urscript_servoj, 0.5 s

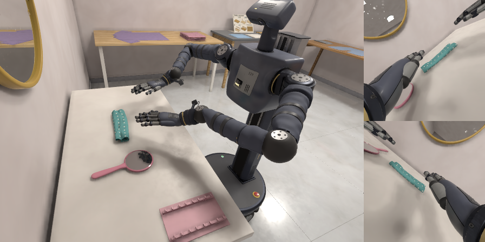R joints 39 80 -61 130 6 -40 79, 515 -277 854, 47 11 -88, 87 13 48, 29, tips 56 104 75, 27 143 97, 4 153 102, -17 145 97, -40 123 85. L joints 78 35 -98 114 9 -48 86, 561 -12 853, 38 -30 -87, -78 41 -48, 29, tips 55 -104 74, 27 -144 97, 4 -153 102, -17 -145 97, -40 -123 85. Torso joints 589. Base. Camera 799 629 1382, -40 -72 -57, -89 44 8
servoj([0.6850, 1.3939, -1.0576, 2.2680, 0.0985, -0.6898, 1.3801]) # right
rq_move(177) # right
set_thumb([0.056, 0.104, 0.075]) # right
set_index([0.027, 0.143, 0.097]) # right
set_middle([0.004, 0.153, 0.102]) # right
set_ring([-0.017, 0.145, 0.097]) # right
set_little([-0.040, 0.123, 0.085]) # right
servoj([1.3679, 0.6118, -1.7174, 1.9844, 0.1545, -0.8452, 1.5041]) # left
rq_move(178) # left
set_thumb([0.055, -0.104, 0.074]) # left
set_index([0.027, -0.144, 0.097]) # left
set_middle([0.004, -0.153, 0.102]) # left
set_ring([-0.017, -0.145, 0.097]) # left
set_little([-0.040, -0.123, 0.085]) # left
set_torso([0.589])
set_base([0.000, 0.000, 0.0000])

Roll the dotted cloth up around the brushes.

servoj([0.6789, 1.4211, -1.0558, 2.2939, 0.1032, -0.6916, 1.3899]) # right
set_index([0.027, 0.144, 0.096]) # right
set_middle([0.005, 0.153, 0.102]) # right
servoj([1.3875, 0.6283, -1.7396, 2.0159, 0.1562, -0.8537, 1.5205]) # left
set_thumb([0.056, -0.104, 0.074]) # left
set_base([0.000, 0.000, -0.0003])
